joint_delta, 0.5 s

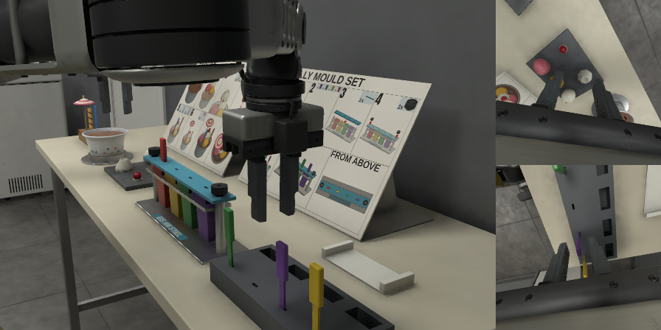R joints 109 76 -110 123 -87 86 -41, 352 -312 157, 0 0 -100, 100 -4 0, 30. L joints 104 75 -101 109 -85 91 -109, 396 361 182, 0 -1 -100, -61 79 -1, 46. Torso joints 407. Base. Camera 12 -776 374, 53 80 -27, 84 -55 -1

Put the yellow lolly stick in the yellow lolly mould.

R488625518434471536318497 B500500500
